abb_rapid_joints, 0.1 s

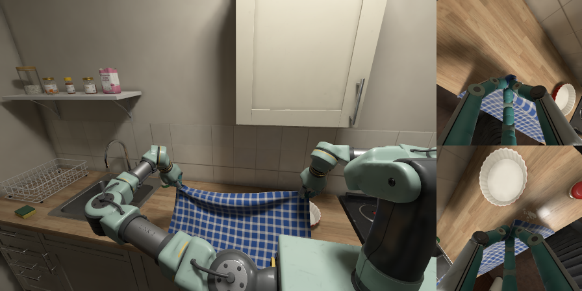R joints 110 18 -97 102 -121 92 44, 537 0 290, 38 10 -92, -89 -24 -40, 1, tips 0 -8 148, 3 6 148, -9 6 149. L joints 119 79 -110 86 -109 80 -32, 531 565 275, 51 -4 -86, 83 -25 51, 4, tips 0 7 147, 11 -6 147, -8 -7 147. Torso joints 486. Camera -209 175 786, 90 23 -37, 23 -97 -3
T_ROB_R: MoveAbsJ [110.2,17.6,-97.0,102.1,-121.1,92.0,43.9], vmax, fine, tool0;
T_ROB_R: g_MoveTo 0.9;
T_ROB_R: Set_thumb [0.0,-7.6,148.1];
T_ROB_R: Set_index [2.8,6.0,148.2];
T_ROB_R: Set_middle [-9.1,6.5,148.6];
T_ROB_L: MoveAbsJ [118.7,79.4,-110.1,85.8,-108.7,79.6,-32.0], vmax, fine, tool0;
T_ROB_L: g_MoveTo 4.0;
T_ROB_L: Set_thumb [0.0,6.5,147.1];
T_ROB_L: Set_index [11.2,-5.9,146.7];
T_ROB_L: Set_middle [-8.2,-7.1,146.8];
Set_torso [486.2];

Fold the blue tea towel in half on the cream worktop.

T_ROB_R: MoveAbsJ [106.6,17.0,-98.4,95.3,-124.9,86.6,41.4], vmax, fine, tool0;
T_ROB_R: g_MoveTo 10.8;
T_ROB_R: Set_thumb [0.0,9.8,138.6];
T_ROB_R: Set_index [-15.7,-9.2,133.9];
T_ROB_R: Set_middle [11.0,-6.3,135.2];
T_ROB_L: MoveAbsJ [113.3,74.6,-111.1,81.2,-106.2,66.7,-27.1], vmax, fine, tool0;
T_ROB_L: g_MoveTo 2.1;
T_ROB_L: Set_thumb [0.0,-7.8,138.8];
T_ROB_L: Set_index [-7.4,4.4,135.4];
T_ROB_L: Set_middle [8.9,5.3,135.1];
Set_torso [485.2];
